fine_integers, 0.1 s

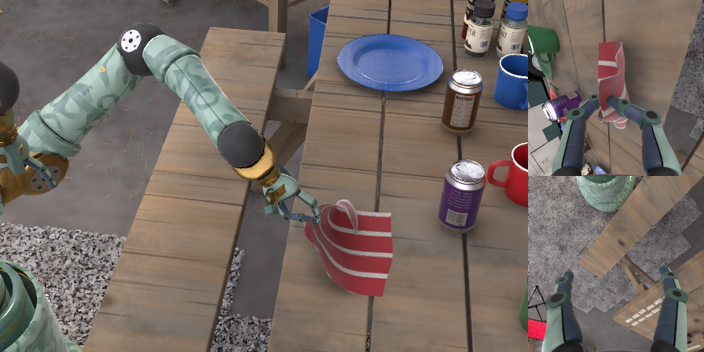R 352 63 565, 0 0 -100, 0 100 0, 83, tips 0 -50 96, 0 49 97. L 478 461 394, 48 41 -78, -59 -51 -63, 0, tips 0 -4 90, 0 -10 98. Camera 1178 -152 1279, -61 46 -65, 59 80 1
35216,6266,56478,7,-31403,46,8320,0,-4950,9645,0,4898,9687,47802,46066,39432,-22688,10439,-3681,0,0,-380,9028,0,-989,9790

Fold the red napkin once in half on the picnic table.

35243,6255,56460,14,-31408,33,8320,0,-4950,9645,0,4898,9687,45849,44578,38550,-22148,10196,-3931,0,0,-716,8811,0,-267,9528
